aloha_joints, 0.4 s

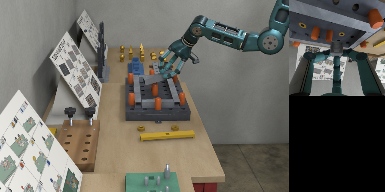R joints 22 7 97 -21 -70 -84, 525 -164 108, 62 12 -78, 15 95 26, 13, tips 0 -21 151, 17 10 151, -3 2 145. Torso joints 837. Base. Camera 662 1305 599, -4 -93 -37, -100 4 1
[0.379, 0.117, 1.700, -0.373, -1.222, -1.470, 0.09, 0.000, -0.021, 0.151, 0.017, 0.010, 0.151, -0.003, 0.002, 0.145, 0.837, 0.000, 0.000, 0.000]

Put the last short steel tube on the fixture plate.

[0.456, 0.128, 1.629, -0.384, -1.149, -1.257, 0.00, 0.001, 0.002, 0.138, -0.007, -0.014, 0.130, -0.004, 0.000, 0.145, 0.837, 0.000, 0.000, 0.000]
